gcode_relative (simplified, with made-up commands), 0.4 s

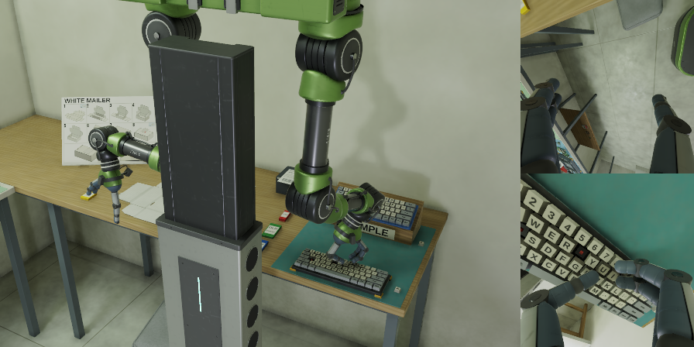R 306 -236 837, 6 -5 -100, 71 -70 8, 20, tips 0 -19 129, 12 18 131, -12 18 130. L 46 524 976, -4 36 -93, -27 -90 -33, 126, tips 0 75 145, 12 -74 147, -12 -74 147. Base. Camera -1126 -686 1933, 78 42 -47, 47 -88 0

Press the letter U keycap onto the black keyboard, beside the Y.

T1 G91 G1 X3.8 Y-3.3 Z-7.3 A-0.1 B-0.2 C0.0 S19.9
